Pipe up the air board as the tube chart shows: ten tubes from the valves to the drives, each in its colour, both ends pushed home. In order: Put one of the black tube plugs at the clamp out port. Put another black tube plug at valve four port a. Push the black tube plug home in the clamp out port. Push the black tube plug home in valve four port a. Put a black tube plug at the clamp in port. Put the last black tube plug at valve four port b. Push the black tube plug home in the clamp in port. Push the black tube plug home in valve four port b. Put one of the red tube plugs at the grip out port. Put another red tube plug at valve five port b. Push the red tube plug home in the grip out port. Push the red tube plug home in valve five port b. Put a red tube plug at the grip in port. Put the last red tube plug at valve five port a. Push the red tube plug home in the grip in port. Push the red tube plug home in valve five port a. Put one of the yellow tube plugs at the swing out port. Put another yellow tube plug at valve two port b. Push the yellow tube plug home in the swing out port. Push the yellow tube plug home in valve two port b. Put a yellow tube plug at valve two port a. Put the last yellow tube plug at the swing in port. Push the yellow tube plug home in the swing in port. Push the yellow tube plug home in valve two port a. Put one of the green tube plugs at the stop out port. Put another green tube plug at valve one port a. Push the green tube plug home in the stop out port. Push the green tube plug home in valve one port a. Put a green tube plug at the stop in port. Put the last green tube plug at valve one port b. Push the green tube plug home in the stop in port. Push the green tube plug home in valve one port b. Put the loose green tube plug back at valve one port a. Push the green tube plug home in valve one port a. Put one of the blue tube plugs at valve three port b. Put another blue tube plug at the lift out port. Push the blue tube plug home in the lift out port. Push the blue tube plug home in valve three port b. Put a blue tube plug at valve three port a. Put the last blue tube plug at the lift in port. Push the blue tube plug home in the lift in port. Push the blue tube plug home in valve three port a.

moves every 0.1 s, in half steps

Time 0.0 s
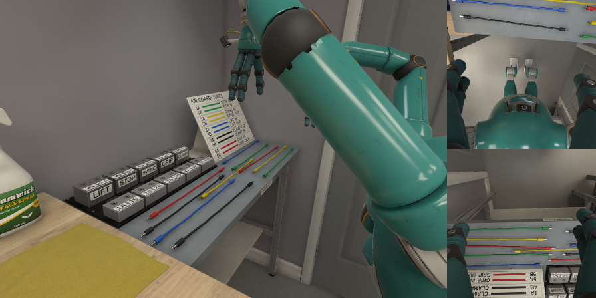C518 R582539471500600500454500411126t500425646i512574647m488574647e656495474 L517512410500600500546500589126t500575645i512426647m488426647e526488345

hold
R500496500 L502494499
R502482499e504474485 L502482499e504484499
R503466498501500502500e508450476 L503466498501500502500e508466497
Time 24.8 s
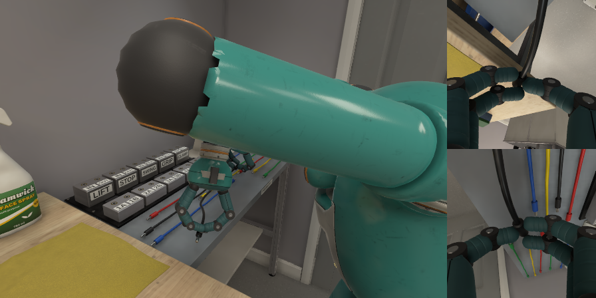C518 R514575440507592539423480560003t500489629i512510631m488508630e535503484 L493575354488592462597519516000t500510630i512489632m488496629e492498306

hold
hold
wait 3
Li500518487m500495505
R504504503500502500500 L497502504
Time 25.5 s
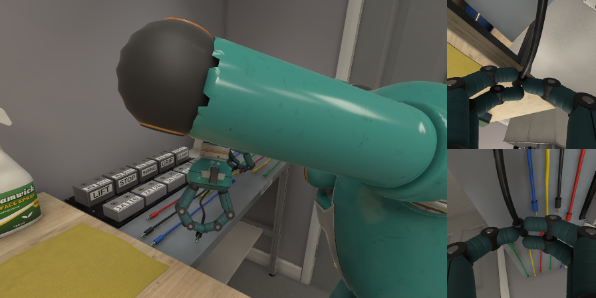C518 R515575440507592539423480560003t500489629i512510631m488508630e535503484 L493575354488592462597519516000t500510630i512489632m488496629e492498306

R511510508502506499500 L492506511499504503500
R521518516505516497500 L485514519496510502500
R533528526507524496500 L478522528495516503500e492506539
R540536532510530497500e506514513 L470528539493520504500
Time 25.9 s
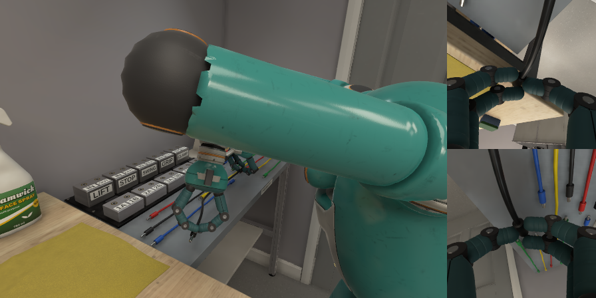C518 R520580444514590542431479569003t500489629i512510631m488508630e536505485 L489579359483590461597521507000t500510630i512489632m488496630e491500311

R543538534510532497500e509514514 L463532547492524506500
R538532528509528496500 L463536547491526504500
R528522520505520497500 L467532541493522504500t500487489i500519485
R516514510504510498500 L473526531495518503500t500485488i500520485m500496504
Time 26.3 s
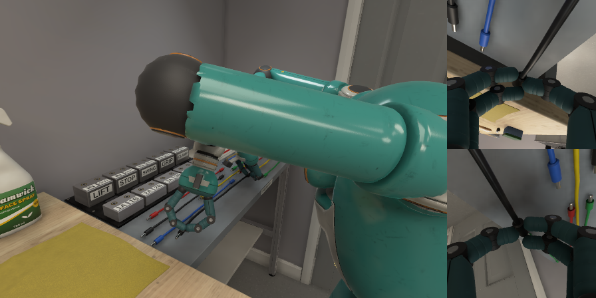C518 R527586450524587544444475579003t500489629i512510631m488508630e538508488 L481586368474587459597524489000t500510630i512489632m488496630e489504323

R506504504502504499500 L482516522497512504500t500486488
L491508513499508503500t500488490i500519486m500495504
hold
hold
hold
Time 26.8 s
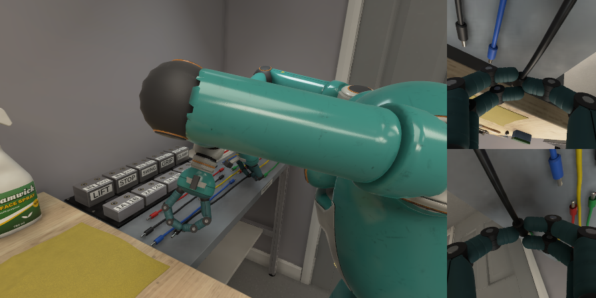C518 R528586450525586544445475580003t500489629i512510631m488508630e538508488 L479587371471586459596525484000t500510630i512489632m488496630e489506327

R500508500500504500500 L500500500
R500516500500506500500
R500524500500508500500
R499528498500510500500
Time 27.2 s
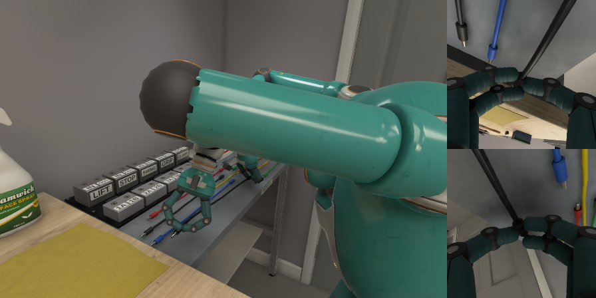C518 R528589450526586543448475582003t500489629i512510631m488508630e537510488 L479587371471586459596525484000t500510630i512489632m488496630e489506327

R500528500500510500500
R500526500500506500500
R500520500
R500512500498502501500
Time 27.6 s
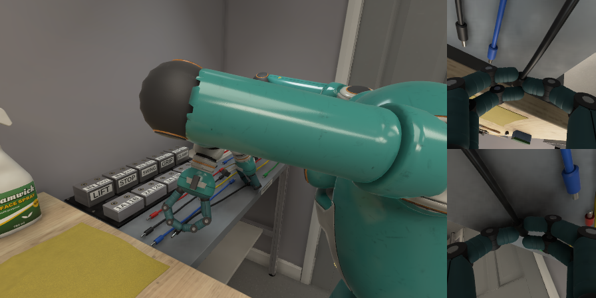C518 R528595450529586542452475584003t500489629i512510631m488508630e536514488 L479587371471586459596525484000t500510630i512489632m488496630e489506327

R500504500t500512491i500489492m500496499 Lt500487489i500519484
hold
hold
hold
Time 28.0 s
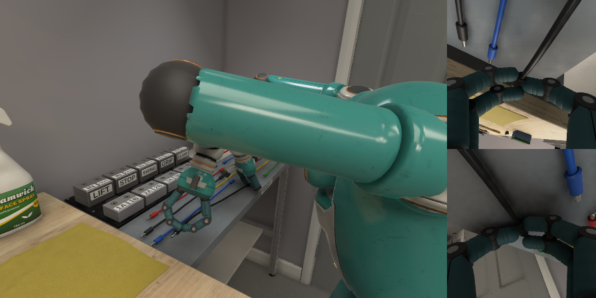C518 R528595450529587541453476585003t500489629i512510631m488508630e536514488 L479587371471586459596525484000t500510630i512489632m488496630e489506327

hold
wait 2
Rt500506496i500494497m500498500
Rt500501500i500499500m500499500
Rt500498500i500501500m500502500
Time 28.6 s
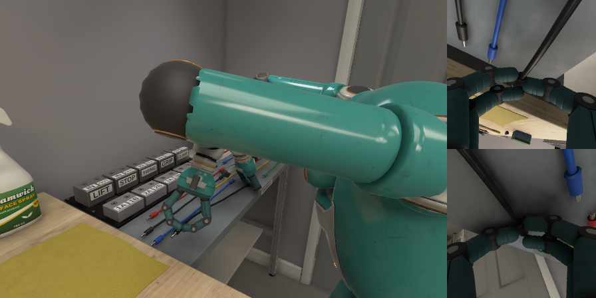C518 R528595450529587541453476585004t500488629i512510631m488508630e537514488 L479587371471586459596525484000t500510630i512489631m488496630e489506327

Rt500497500i500503500m500503500
Rt500496500i500504500m500505500
Rt500494500i500506500m500507500
Rt500496500m500506500
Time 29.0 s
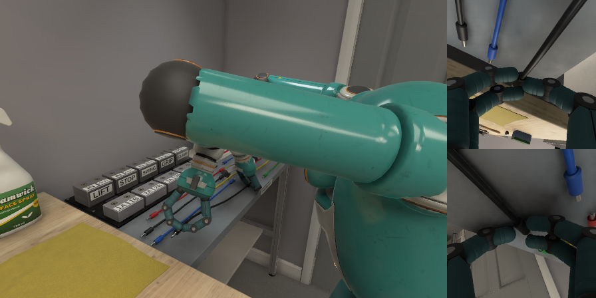C518 R528595450529587541453476585012t500484630i512514631m488513630e537514488 L479587371471586459596525484000t500510630i512489631m488496630e489506327

hold
hold
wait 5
R500498500t500501500i500499499
R500494500
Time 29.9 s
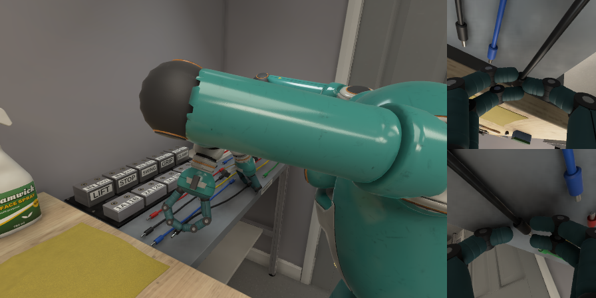C518 R528595450529587541453476585018t500482629i512517631m488517630e537514488 L479587371471586459596525484000t500510630i512489631m488496630e489506327

R500486500i500499500m500499500
R500480500
R500476500
R500476500
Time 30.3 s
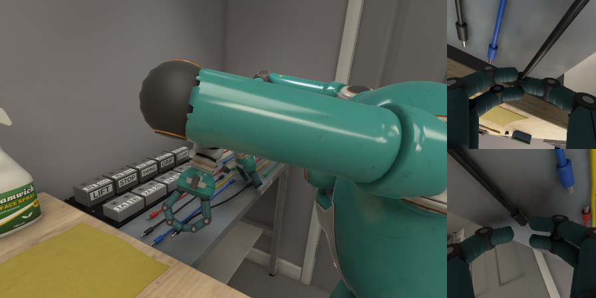C518 R528591450529587541453476585016t500483629i512516631m488516630e537512489 L479587371471586459596525484000t500510630i512489631m488496630e489506327

R500478500
R500484500
R500490500
hold
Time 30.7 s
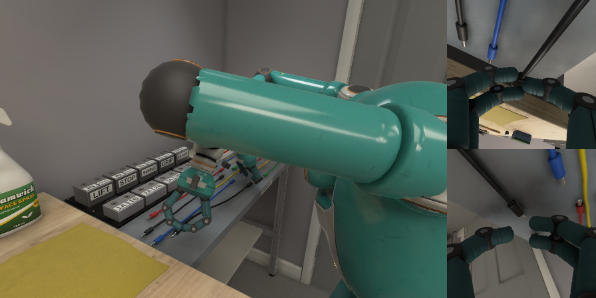C518 R528588450529587541453476585016t500483629i512516631m488516630e538510489 L479587371471586459596525484000t500510630i512488631m488496630e489506327

hold
hold
R499508498502498499500
R499516498502496499500
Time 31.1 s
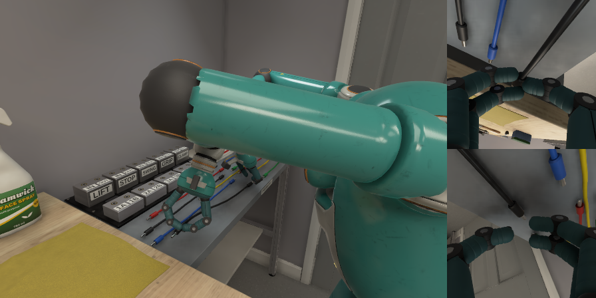C518 R528588449529586542452475584016t500483629i512516631m488516630e538510489 L479587371471586459596525484000t500510630i512489631m488496630e489506327

R498524496500494500500
R496530497
R497528499500496500500
R500520500e495506494
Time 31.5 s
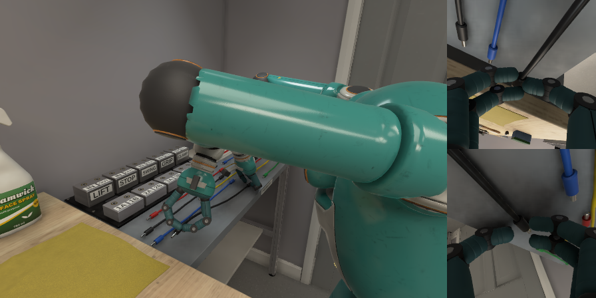C518 R527594449527586543449475582016t500483629i512516631m488516630e536514488 L479587371471586459596525484000t500510630i512489631m488496630e489506327

R500512500
R499508498
hold
R500502500
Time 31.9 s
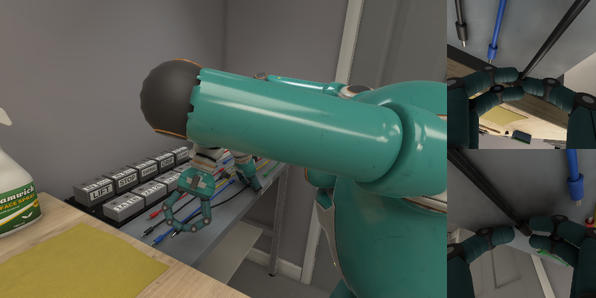C518 R527595449527586542449475583015t500484629i512516631m488516630e535514487 L479587371471586459596525484000t500510630i512489631m488496630e489506327

Rt500499501
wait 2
Rt500498501
hold
R500504500
Rt500503501i500496500m500496500
R500506500t500505500i500495500m500495500
Ri500495500
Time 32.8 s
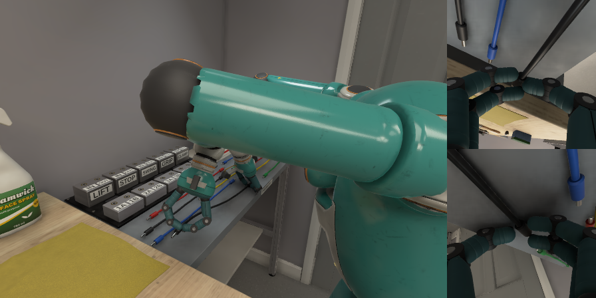C518 R527595449527587542449476583011t500486629i512514631m488514630e535514487 L479587371471586459596525484000t500510630i512488631m488496630e489506327

Rt500504500i500495500m500501500
Rt500498500i500495500
Rt500498500i500495500
Rt500502498i500497498m500497499
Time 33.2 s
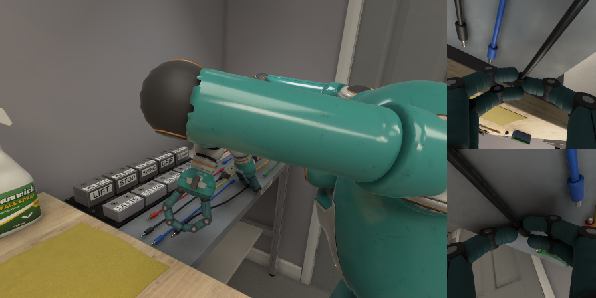C518 R527595449527586542449475583008t500486629i512510631m488514630e535514487 L479587371471586459596525484000t500510630i512488631m488496630e489506327

Rt500504498
hold
Rt500505498m500497499
Ri500496498m500496499
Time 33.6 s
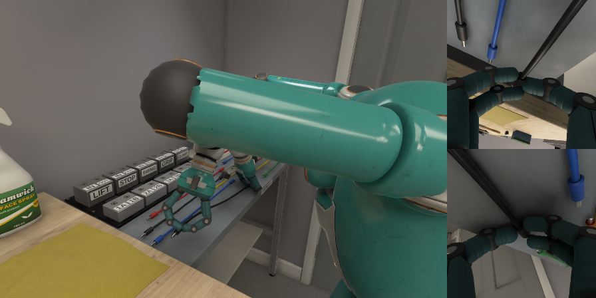C518 R527595449527586542449475583007t500487629i512510630m488513630e535514487 L479587371471586459596525484000t500510630i512488631m488496630e489506327

hold
Rt500506497i500495498m500495498
hold
hold
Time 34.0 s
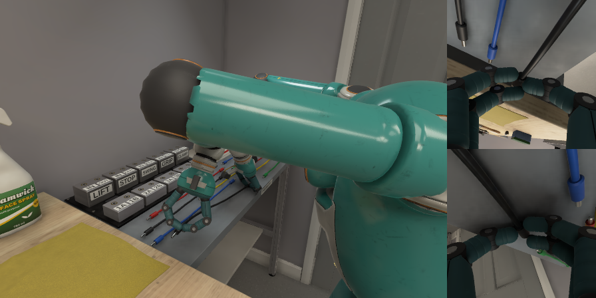C518 R527595449527586542449475583007t500488629i512510630m488513630e535515487 L479587371471586459596525484000t500510630i512488631m488496630e489506327

Rt500507496i500493497m500494498
R501502502
R500498500
R500490500t500509495i500492496m500493497
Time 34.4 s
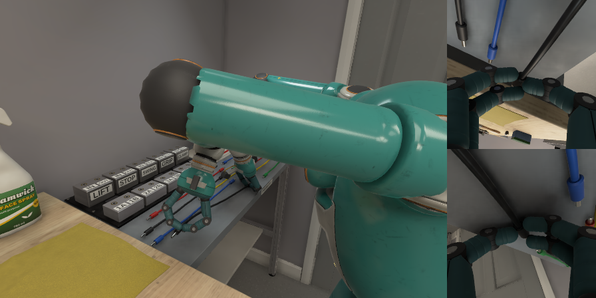C518 R527595449527586542449475583006t500488629i512510630m488512630e535514487 L479587371471586459596525484000t500510630i512488631m488496630e489506327

R499476498t500510495m500493497
R496464497t500510494i500490495
R496458497t500510494i500488494m500499501
R496458497t500511493i500486493m500499501
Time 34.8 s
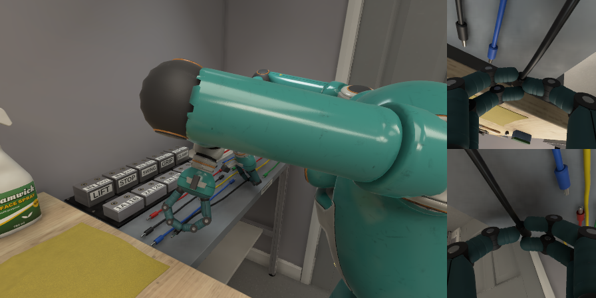C518 R527589448527586543449475582002t500490629i512511631m488505627e536511487 L479587371471586459596525484000t500510630i512488631m488496630e489506327

R498468496i500486492
R498478496
Rt500511492i500485491
hold
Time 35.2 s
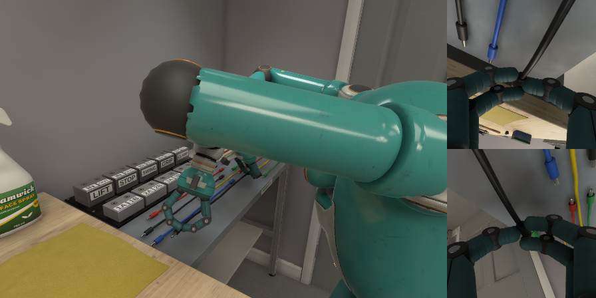C518 R527583448527586542449475582001t500490629i512511632m488505627e537508487 L479587371471586459596525484000t500510630i512488631m488496630e489506327

R500500500
hold
Ri500484491m500501502
L502500499
R496498497498496501500 L505496493502496499500
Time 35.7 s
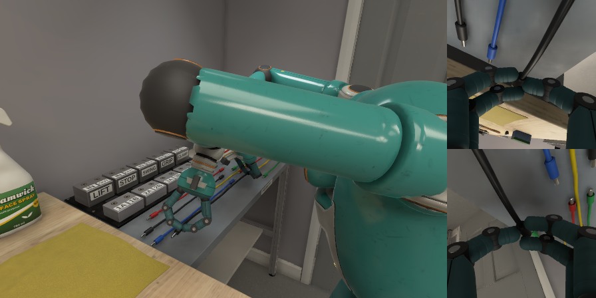C518 R526583448527586543449475582001t500490629i512511632m488505628e537508487 L479587370471587459596525484000t500510630i512488631m488496630e489506327

R490494494496492502500 L509490487502492499500
R483488488496484502500 L518482478504488498500
R476482483495478503500 L526476467505482497500
R470478479493472504500i500484489m500502502 L534468457509478496500
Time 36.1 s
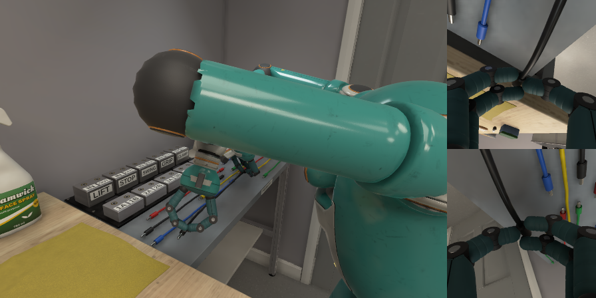C518 R522580445520588542439477576001t500490629i512511632m488505628e536506486 L484583365477588459597524496000t500510630i512488631m488496630e489503321

R466476476491468504500 L539464452509474496500
R469476477491470504500 L536466456508476494500t500486488i500520484
R473480482493474504500 L531472463506480495500t500485487i500521483m500497504
R480486487495482503500 L520480472505486497500m500496504
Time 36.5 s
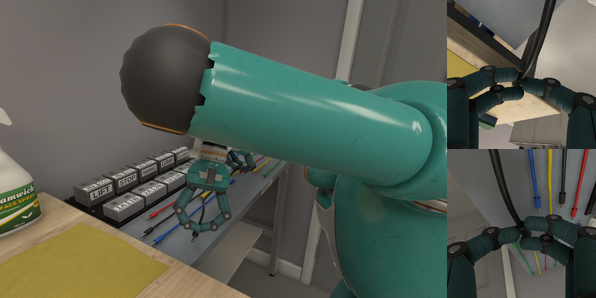C518 R516576441508591540425480563001t500490629i512511632m488505628e535504484 L492576356486591462597521513000t500510630i512488631m488496630e491499309

R488492493496488502500e498488492 L512488483502490499500t500487489i500519485
R494496496e500488496 L507494492
R499498498500498500500t500512491i500483488m500503503e499498498
hold
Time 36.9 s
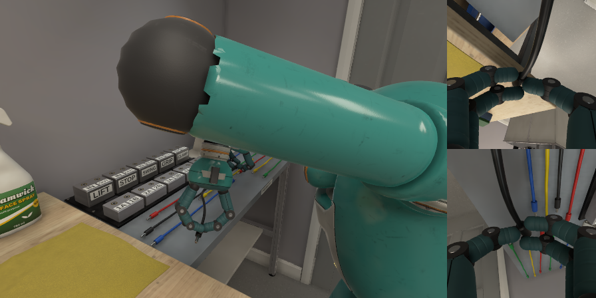C518 R514575440506592539423480560001t500490629i512511632m488505628e535502484 L493575354487592462597520516000t500510630i512488631m488496630e492498306

hold
hold
hold
hold
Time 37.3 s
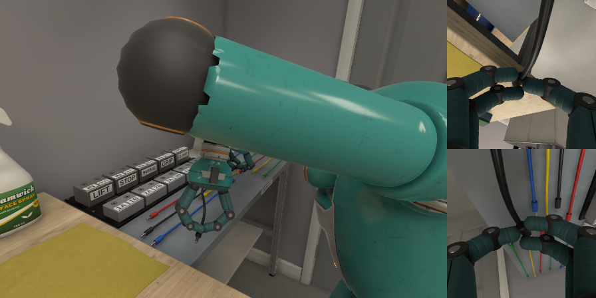C518 R514575440507592539423480560001t500490629i512511632m488505628e535502484 L493575354487592462597520516000t500510630i512488631m488496630e492498306

hold
Rm500504504
B500500498
B501498489
